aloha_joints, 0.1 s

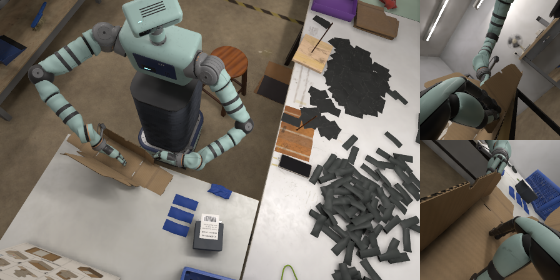R joints 84 55 -91 100 -94 32 152, 493 -70 762, 1 3 -100, 24 97 3, 81, tips 13 -11 103, 17 85 106, 3 88 104. L joints 26 52 -35 103 -59 46 79, 434 107 778, 13 -67 -73, -14 72 -68, 0, tips 12 -38 103, 19 -42 105, 3 -41 104. Torso joints 175. Base. Camera 819 379 1992, -42 -4 -91, -30 95 10
[0.453, 0.913, -0.612, 1.800, -1.030, 0.797, 1.375, 0.00, 0.012, -0.038, 0.103, 0.019, -0.042, 0.105, 0.003, -0.041, 0.104, 1.463, 0.952, -1.593, 1.752, -1.649, 0.561, 2.660, 1.00, 0.013, -0.011, 0.103, 0.017, 0.085, 0.106, 0.003, 0.088, 0.104, 0.175, 0.000, 0.000, 0.000]

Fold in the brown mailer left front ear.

[0.526, 0.883, -0.631, 1.725, -1.033, 0.818, 1.384, 0.00, 0.015, -0.051, 0.097, 0.017, -0.032, 0.101, 0.003, -0.038, 0.103, 1.455, 0.935, -1.601, 1.729, -1.643, 0.568, 2.645, 0.87, 0.013, -0.003, 0.106, 0.017, 0.083, 0.106, 0.003, 0.087, 0.105, 0.174, 0.000, 0.000, 0.000]
